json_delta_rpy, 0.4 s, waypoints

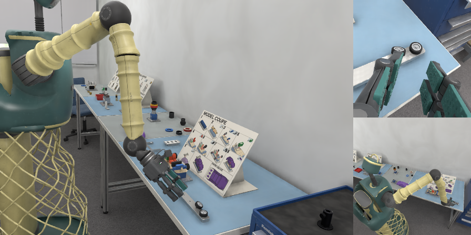R 709 -682 937, 69 -31 -65, -43 -90 -3, 38. Base. Camera 560 -1621 1472, 13 96 -26, 99 -12 6

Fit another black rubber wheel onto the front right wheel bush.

{"arm": {"position": {"x": 42.9, "y": 48.3, "z": 0.4}, "rotation": {"roll": 0.0, "pitch": -0.1, "yaw": 3.8}}, "base": {"forward": 0.0, "left": 0.0, "turn_left": -3.4}}
